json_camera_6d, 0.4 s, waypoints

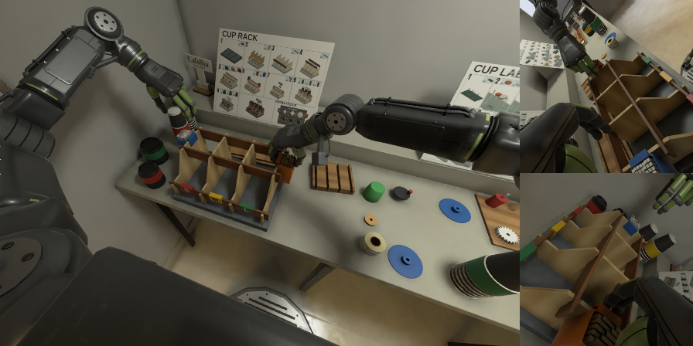R 76 -37 580, 6 50 86, -93 -29 23, 46, tips 15 15 124, 24 76 125, 6 77 125, -10 43 55, -22 42 51. L -241 -176 577, 4 50 87, -94 -27 20, 71, tips 15 -3 125, 24 -90 125, 6 -90 125, -10 -40 66, -21 -39 59. Base. Head 20 52. Camera 596, 0 -61 -79
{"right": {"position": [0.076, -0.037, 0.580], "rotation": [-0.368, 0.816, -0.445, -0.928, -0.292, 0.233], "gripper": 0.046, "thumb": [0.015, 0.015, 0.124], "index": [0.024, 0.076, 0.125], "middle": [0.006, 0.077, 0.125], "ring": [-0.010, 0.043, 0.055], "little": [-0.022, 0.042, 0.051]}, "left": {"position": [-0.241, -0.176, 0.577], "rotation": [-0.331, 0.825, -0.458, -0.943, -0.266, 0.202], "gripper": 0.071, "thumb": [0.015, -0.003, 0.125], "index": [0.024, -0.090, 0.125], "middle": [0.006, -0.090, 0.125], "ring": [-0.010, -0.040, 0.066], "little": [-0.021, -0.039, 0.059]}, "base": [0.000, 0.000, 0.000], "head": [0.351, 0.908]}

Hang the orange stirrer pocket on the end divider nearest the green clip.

{"right": {"position": [0.075, -0.030, 0.588], "rotation": [-0.369, 0.817, -0.444, -0.928, -0.292, 0.233], "gripper": 0.032, "thumb": [0.016, 0.038, 0.120], "index": [0.023, 0.065, 0.123], "middle": [0.006, 0.067, 0.123], "ring": [-0.010, 0.043, 0.055], "little": [-0.022, 0.042, 0.051]}, "left": {"position": [-0.242, -0.176, 0.577], "rotation": [-0.331, 0.825, -0.458, -0.943, -0.266, 0.201], "gripper": 0.072, "thumb": [0.015, -0.003, 0.125], "index": [0.024, -0.091, 0.125], "middle": [0.006, -0.091, 0.125], "ring": [-0.010, -0.040, 0.066], "little": [-0.021, -0.039, 0.060]}, "base": [0.000, 0.000, 0.000], "head": [0.349, 0.907]}
